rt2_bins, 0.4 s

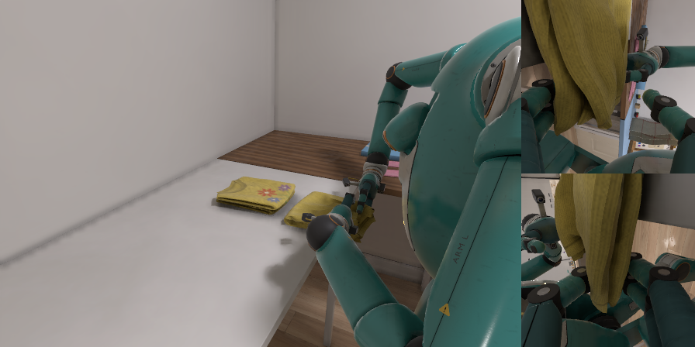R 246 -135 793, 0 94 -35, 2 -35 -94, 2, tips 0 -13 147, 12 6 148, -12 6 148. L 258 -29 824, 2 -94 -34, -6 -34 94, 72, tips 0 45 145, 12 -44 146, -12 -43 146. Base. Camera 118 694 1229, 44 -82 -37, -88 -48 -1

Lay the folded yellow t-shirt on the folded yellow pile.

0 128 128 128 128 128 128 255 128 128 128 128 128 128 128 128 128 128 129 128 125 129 128 121 128 125 128 128 129 128 128 129 128 128 128 128
